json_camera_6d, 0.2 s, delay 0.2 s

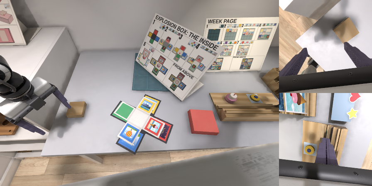R 700 43 565, 0 47 88, 0 88 -47, 0. L -333 97 481, 0 59 81, 47 -71 52, 114. Base. Head -10 54. Camera 564, 0 -59 -81
{"right": {"position": [0.700, 0.043, 0.565], "rotation": [1.000, 0.003, -0.003, -0.004, 0.885, -0.466], "gripper": 0.000}, "left": {"position": [-0.333, 0.097, 0.481], "rotation": [-0.881, -0.383, 0.277, 0.473, -0.712, 0.519], "gripper": 0.114}, "base": [0.000, 0.000, 0.000], "head": [-0.173, 0.941]}

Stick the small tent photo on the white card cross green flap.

{"right": {"position": [0.655, 0.019, 0.522], "rotation": [0.955, -0.240, 0.172, 0.293, 0.850, -0.438], "gripper": 0.000}, "left": {"position": [-0.333, 0.098, 0.480], "rotation": [-0.881, -0.383, 0.277, 0.473, -0.713, 0.519], "gripper": 0.114}, "base": [0.000, 0.000, 0.000], "head": [-0.173, 0.940]}
